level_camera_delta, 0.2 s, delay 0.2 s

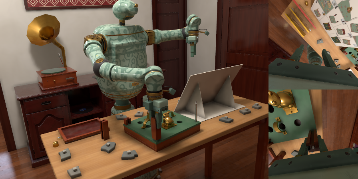R 66 429 898, 0 100 0, 60 0 -80, 29. L 379 233 1518, 0 100 0, -40 0 -91, 62. Base. Camera 555, -2 29 96, 100 6 0

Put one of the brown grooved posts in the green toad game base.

R500510500500500500471 L500500500
